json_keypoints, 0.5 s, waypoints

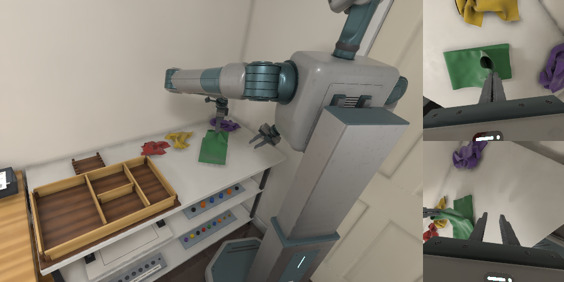R 494 -29 79, 47 33 -82, -43 -72 -54, 34. L 598 183 115, 7 -2 -100, 96 -27 7, 3. Base. Camera -566 563 855, 79 -24 -56, -21 -97 12
{"right": {"points": [437.4, -67.9, 177.4, 505.8, -9.0, 93.8, 482.3, -48.1, 64.6]}, "left": {"points": [590.1, 185.2, 234.8, 608.9, 180.0, 115.9, 587.2, 186.1, 114.3]}, "base": [0.0, 0.0, 0.000]}

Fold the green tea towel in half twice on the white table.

{"right": {"points": [437.5, -68.3, 177.2, 505.8, -9.3, 93.7, 482.3, -48.4, 64.4]}, "left": {"points": [619.0, 176.0, 224.3, 624.3, 174.5, 104.0, 605.1, 179.9, 104.7]}, "base": [-0.1, -0.2, 0.000]}
